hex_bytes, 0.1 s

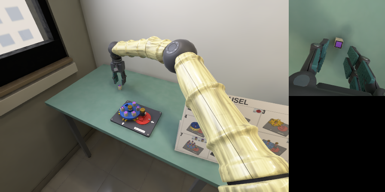R -174 549 808, 0 100 -1, -96 0 27, 46. Base. Head -3 41. Camera 612, 0 65 76, 100 0 0

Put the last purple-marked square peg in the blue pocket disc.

8058048588018027B8AFF800800800800800
